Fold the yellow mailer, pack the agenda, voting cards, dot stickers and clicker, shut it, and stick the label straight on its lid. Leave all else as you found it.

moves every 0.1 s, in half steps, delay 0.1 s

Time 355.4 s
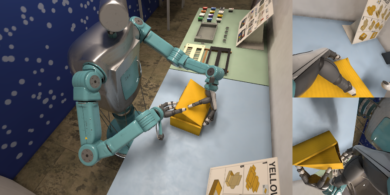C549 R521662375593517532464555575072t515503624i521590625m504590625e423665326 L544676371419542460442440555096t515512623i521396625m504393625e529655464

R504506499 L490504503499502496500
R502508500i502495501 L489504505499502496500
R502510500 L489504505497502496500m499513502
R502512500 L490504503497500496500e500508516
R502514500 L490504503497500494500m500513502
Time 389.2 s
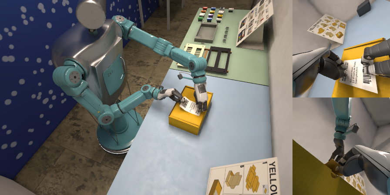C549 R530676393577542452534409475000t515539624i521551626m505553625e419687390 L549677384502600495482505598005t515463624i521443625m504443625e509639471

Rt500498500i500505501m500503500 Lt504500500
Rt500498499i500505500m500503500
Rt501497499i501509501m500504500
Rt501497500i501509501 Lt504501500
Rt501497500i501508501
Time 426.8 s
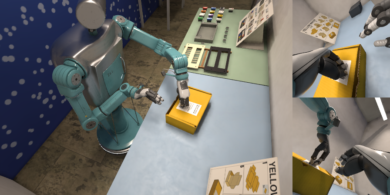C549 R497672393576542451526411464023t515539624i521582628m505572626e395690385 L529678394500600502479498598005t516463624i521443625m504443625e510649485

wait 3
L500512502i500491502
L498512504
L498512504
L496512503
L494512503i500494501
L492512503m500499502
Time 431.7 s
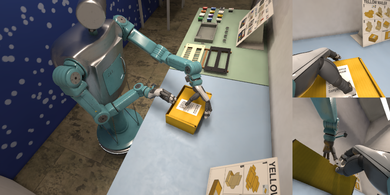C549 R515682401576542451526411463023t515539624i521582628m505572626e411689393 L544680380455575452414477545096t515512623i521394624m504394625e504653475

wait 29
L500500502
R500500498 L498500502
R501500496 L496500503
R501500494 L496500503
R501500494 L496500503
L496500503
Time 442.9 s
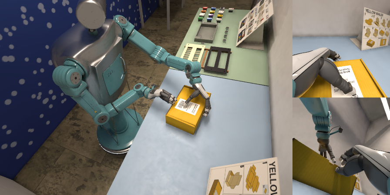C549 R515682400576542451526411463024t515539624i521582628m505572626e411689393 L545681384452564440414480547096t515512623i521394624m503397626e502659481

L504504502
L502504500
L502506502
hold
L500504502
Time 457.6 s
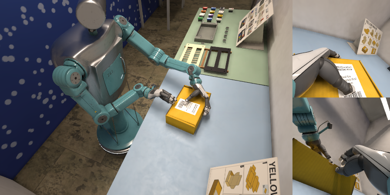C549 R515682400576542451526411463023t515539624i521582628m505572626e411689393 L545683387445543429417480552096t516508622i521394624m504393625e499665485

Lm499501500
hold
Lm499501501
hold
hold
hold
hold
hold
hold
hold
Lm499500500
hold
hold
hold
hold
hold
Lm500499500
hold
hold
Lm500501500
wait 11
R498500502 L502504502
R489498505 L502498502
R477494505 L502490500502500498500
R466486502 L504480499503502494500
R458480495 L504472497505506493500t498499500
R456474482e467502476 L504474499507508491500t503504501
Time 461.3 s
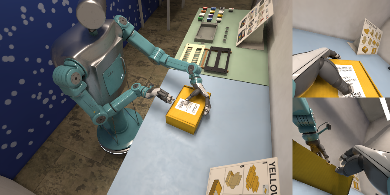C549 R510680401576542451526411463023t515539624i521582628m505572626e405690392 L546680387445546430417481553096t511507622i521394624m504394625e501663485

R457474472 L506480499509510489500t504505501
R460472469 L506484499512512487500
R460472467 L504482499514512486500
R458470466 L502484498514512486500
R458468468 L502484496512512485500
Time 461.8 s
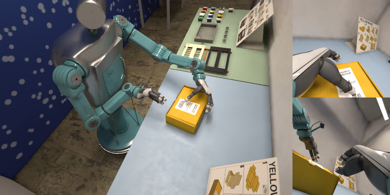C549 R498672393576543451526411463023t515539624i521582628m505572626e395690384 L547675387444558441421484559096t515512623i521394624m504394625e506656482

R458468468 L502484496512512485500
R460470467 L502484498512512485500
R467476472 L502488498510510487500
R478484481 L500490498507508491500
R489492491
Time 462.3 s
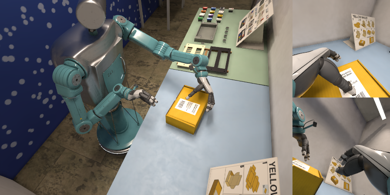C549 R489665386576543451526411463023t515539624i521582628m505572626e387688379 L547672387447570452425488565096t515512623i521394624m504394625e508650480

hold
hold
hold
R500500500
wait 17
L500500498502504496500t500494502i500506502m500502500
L500500498505508491500t500488501i500513501m500508500
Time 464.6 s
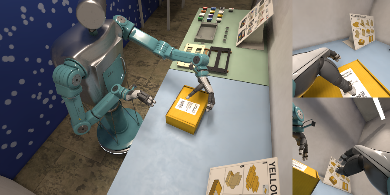C549 R487664385576542451526411463023t515539624i521582628m505572626e386688378 L547672387447572454426488566096t515512623i521395624m504394625e508649479

L498500498508514485500t500485501i500516501m500512500
L498500500508518481500t500489500m500512500
L498500500509518477500t500490500i500510500m500512500
L498500500511520477500t500488500i500512500m500512500
L498500500511520477500t500488500i500512500m500512500
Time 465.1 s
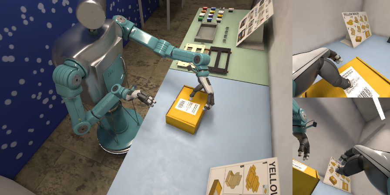C549 R487664385576542451526411463023t515539624i521582628m505572626e386688378 L547672387454583467434494575066t515494625i521414625m504410625e510645477

L498500498511520479500t500490500i500512500m500512500
L498502500511520479500t500491500i500512500m500512500
L498500500509518479500t500491500i500512500m500512500
L498500500509518477500t500490500i500512500m500512500
L498500500511520477500t500489500i500511500m500512500
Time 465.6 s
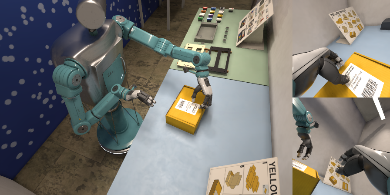C549 R487664385576542451526411463023t515539624i521582628m505572626e386688378 L547673387466592481447498585035t515480625i521432626m504427625e510642475

L498500500511520479500t500489500i500506500m500512500
L498500500511520479500t500495500i500504500m500506500
L498502500509520479500t500495500m500504500
L496500499509520477500t500497499i500503499m500502499
L496502499509518479500t501490497i500506498m500504499
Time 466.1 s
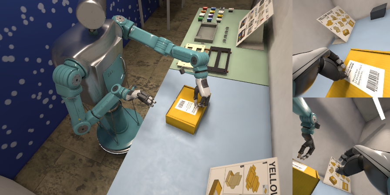C549 R487664385576542451526411463023t515539624i521582628m505572626e386688378 L547673388485599495465499593010t515467625i521442626m504442626e510639473

L498504500508516481500t500498500i501500500m500501500
L498510500508514485500
L496514499505510489500i500497501
L498516500503506494500m500499500
L500516502
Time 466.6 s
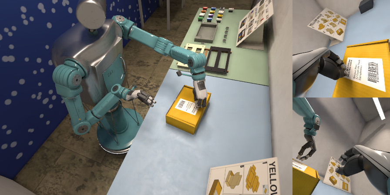C549 R487664385576542451526411463023t515539624i521582628m505572626e386688378 L547675388499600502476497597006t515464625i522443625m504443625e510639472

L500508500500500500500
hold
L500500500
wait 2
L500504500
L500510500
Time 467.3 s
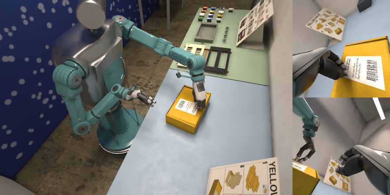C549 R487664385576542451526411463023t515539624i521582628m505572626e386688378 L547677388499600503477497597006t515464625i521443625m504443625e510640472

L500512500
L500514502
L500516502
L500516502t500499499i500499500
hold
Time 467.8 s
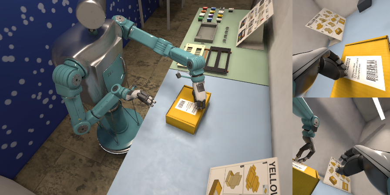C549 R487664385576542451526411463023t515539624i521582628m505572626e386688378 L547678388500600502477498597006t515465625i521444625m504443625e510641472

Lt500498499
L496516503i500498501
L493514507m500498501
L487516510i501497501
L482516512t500500501
L480516514m500499501
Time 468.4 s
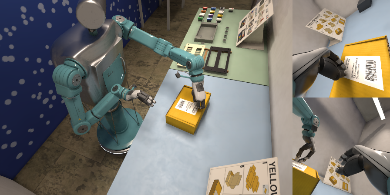C549 R487664385576542451526411463023t515539624i521582628m505572626e386688378 L546678388500600501476499597005t515463624i521443625m504443625e510642474

L480516514
L480516516
L480516516
L480516514t500501500
L480514514i500500501
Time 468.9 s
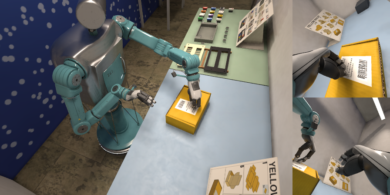C549 R487664385576542451526411463023t515539624i521582628m505572626e386688378 L542678391500600501476499597006t515463625i521441625m504442625e510645478

L482514514
L482516514
L480516514i500501500
L480516516
L480516516i500501499m500501500
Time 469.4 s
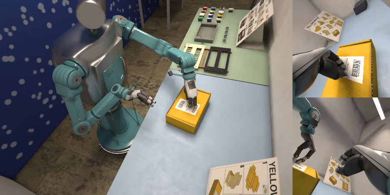C549 R487664385576542451526411463023t515539624i521582628m505572626e386688378 L537678394500600501476499597007t515464625i521442626m504442626e510649483

L480516514
L480514514i500501499
L482514514
L482514514
L480514514
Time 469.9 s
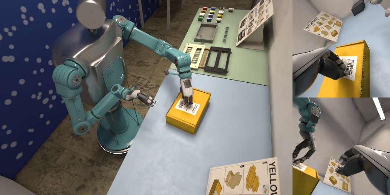C549 R487664385576542451526411463023t515539624i521582628m505572626e386688378 L533678397500600502476499597005t515463624i521443625m504444625e510651486

L480514514m500498501
L482514512
L489514509t501502500
L493514505m500498501
Li500499501
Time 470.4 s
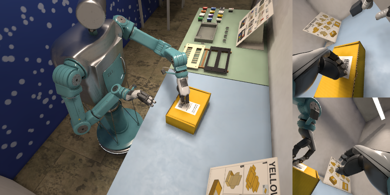C549 R487664385576542451526411463023t515539624i521582628m505572626e386688378 L529678399500600502477499597004t515463624i521443625m504443625e509652488

Lt501502500
Lt500501500m500498501
Lt500499500
Lt500499500
L498510502m500498501
L500504498
L507498489
L515492480i501498500
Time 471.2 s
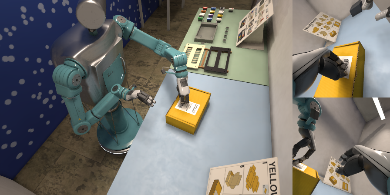C549 R487664385576542451526411464023t515539624i521582628m505572626e386688378 L529678399500600502477498597006t515464624i521444625m504443625e510652487

L520490472
L522492471i500500499m500501500
L524496469i500501500m500501499
L524496467
L524498467
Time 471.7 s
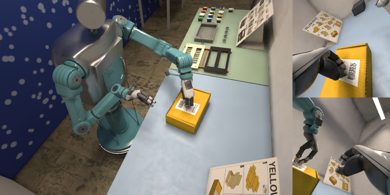C549 R487664385576542451526411463023t515539624i521582628m505572626e386688378 L535676391499600503477497597007t515464624i521442625m504442625e509646478

L524500467
L526502467
L526504471
L521506476
L514506484e496480481
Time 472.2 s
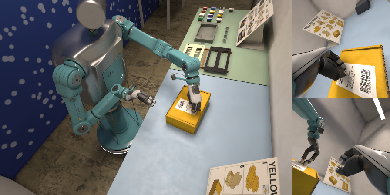C549 R487664385576542451526411463023t515539624i521582628m505572626e386688378 L541677383499600503477497597006t515464624i522443625m504442625e507640468

L507504491
L504502499
hold
hold
L500502500
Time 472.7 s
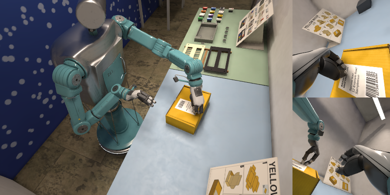C549 R487664385576542451526411463023t515539624i521582628m505572626e386688378 L543678381499600503477497597006t515464624i522443625m504442625e507638467

L500506500
L500510500i499500500
L500514500
L500514502
Li500498501m500500501
L501514504i500497501
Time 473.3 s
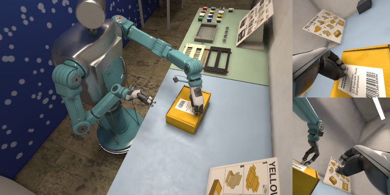C549 R487664385576542451526411463023t515539624i521582628m505572626e386687378 L543678381500600502477498597005t515464624i521445625m504443625e507639467

L501516504
Li500496501
L497516506i501496501m500499501
L495516507i501495501
L489516511
L482516514
L480514514m500499501
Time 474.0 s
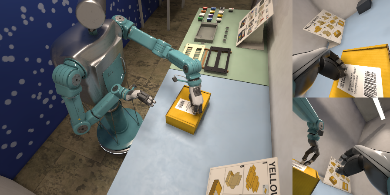C549 R487664385576542451526411463023t515539624i521582628m505572626e386688378 L541678382500600501477499597007t515464624i521441625m504443625e508641470

L480516514
L480516514
L480514514i500500501
L480514514
L480516514i500501500
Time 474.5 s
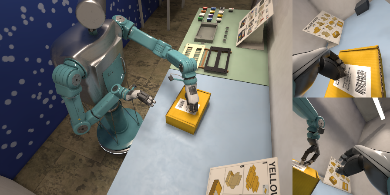C549 R487664385576542451526411463023t515539624i521582628m505572626e386688378 L537678385500600501476499597008t515464624i521440626m504442626e508644474

L480516514
L480516514i500502500
L480514514
L482514514
L482516514i501501500
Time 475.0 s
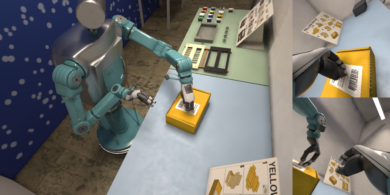C549 R487664385576542451526411463023t515539624i521582628m505572626e386688378 L532678387500600501476499597007t515464624i521442626m504442626e509647477

L480516514i501501499
L480514514
L480514514m499500500
L482514514
L482514514m500499500
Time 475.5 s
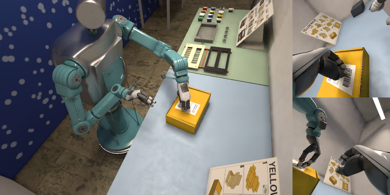C549 R487664385576542451526411463023t515539624i521582628m505572626e386688378 L528678390500600502477499597006t515464624i522444625m504443625e509649480

L480512514
L482514514m501499501
L489514509i499499501
L493514505
Li499499501
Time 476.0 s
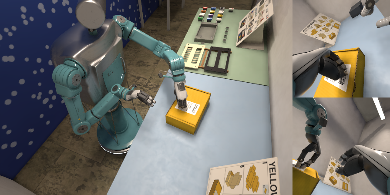C549 R487664385576542451526411463023t515539624i521582628m505572626e386688378 L525678392500600501476499597006t515464624i521444625m504443625e508651483

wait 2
L498508504i501498500
L498500504
L500486502
L500472502
L498464500i500501500
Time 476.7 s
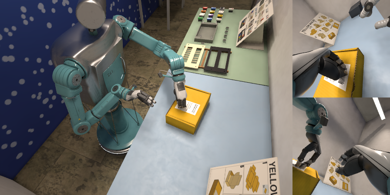C549 R487664385576542451526411463023t515539624i521582628m505572626e386688378 L525677393499600503477497597007t515464624i521442625m504442626e509651483

L498464500
L500472500
L500478500
hold
hold
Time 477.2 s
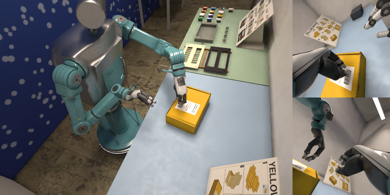C549 R487664385576542451526411463023t515539624i521582628m505572626e386688378 L524669393499600503477497597006t515464624i521443625m504442626e510647481

hold
R499498496t500478500i500496497m500505499e501500490 L506494515498500500500t500506500i500494500m500495500
R495496493t500473500i500501497m500510499 L510488534496498499500t500511500i500489500m500489500
R493494491t500471500i500508498m500515500 L514482552494496501500t500516500i500484500m500486499
R490492487t500477499i500515499m500517500 L514478564494496503500t500518500i500482500m500485500
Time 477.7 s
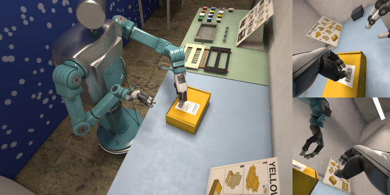C549 R487664384576542451526411464046t515519625i521580626m504579625e386687376 L526667397500600501476499597020t515471624i521435625m504435626e512648487

R490490485t500480500i500517500m500518500 L517476571494496503500t500519500i500482500m500483500
R492490485t500481499i500514500m500518500 L517476571494498503500t500519500i500482500m500481500
R492490485t500486498i500510499m500514500 L517474571492498501500t500519500i500482500m500480500
R490490485i500507498 L516474568492496501500t500518500i500482500m500481500
R490490485 L516474567492496503500t500516499m500483500
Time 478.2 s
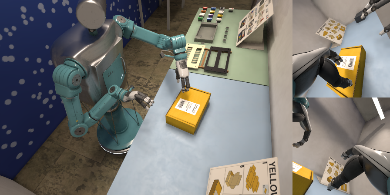C549 R485661380576542451526411463096t515491624i522602625m504604626e384686373 L530661413498600494473505596071t515496625i521409626m504410625e513649501

R492490485 L518474567494496503500i500492498
R492492483 L517474571494496503500i500496499
R490492485 L517474571494496503500
R492492487 L515480558494498501500
R493494491 L511484540496498501500
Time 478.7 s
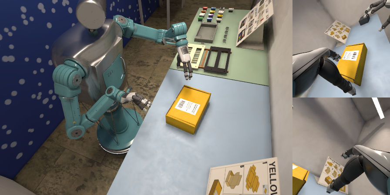C549 R482659376576542451526411463096t515488623i521602626m504606625e381684370 L534654431496599487469512594096t515512623i521394624m504394626e512649518

R497498496 L507492521
L503498506500500500500
hold
hold
hold
hold
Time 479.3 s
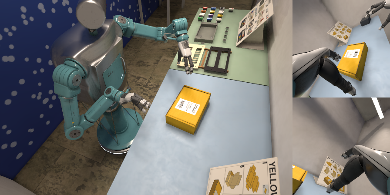C549 R481658375576542451526411463096t515488623i521602626m504606625e380684369 L536652437496599485469514594096t515512623i521394624m504394626e511648523

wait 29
Ri500504499
hold
hold
hold
hold
hold
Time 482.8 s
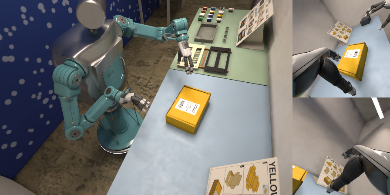C549 R481658375576542451526411463096t515488623i521606624m504606625e380684369 L536652437496599485469514594096t515512623i521394624m504394626e511648523

hold
hold
hold
hold
hold
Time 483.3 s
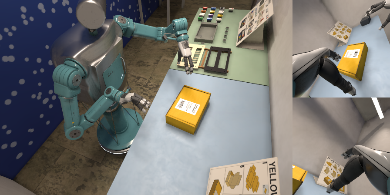C549 R481658375576542451526411463096t515488623i521606624m504606625e380684369 L536652437496599485469514594096t515512623i521394624m504394626e511648523

done
